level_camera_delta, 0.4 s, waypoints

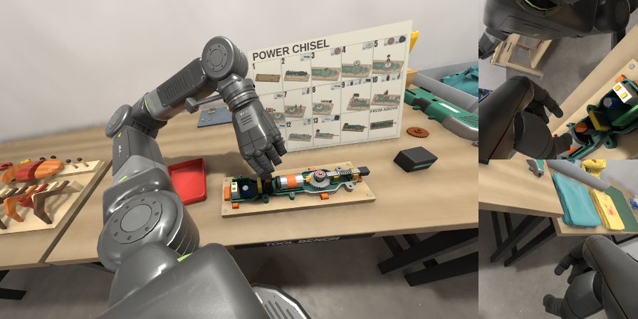R 438 227 -106, 7 100 -6, 67 0 74, 18, tips 15 24 124, 15 70 125, 6 43 74, -10 41 66, -22 39 59. L 16 274 237, 34 94 -1, -4 3 100, 14, tips 15 -27 124, 16 -67 126, 6 -44 75, -10 -40 66, -21 -39 60. Base. Head 54 39. Camera 381, -11 71 70, 99 16 0

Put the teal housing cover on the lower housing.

R499500501500500500499t499500500i500500500m500501500r500500499l500500499 L500500501t500500500i500500500m500500500r500500500l500500500 B500496514
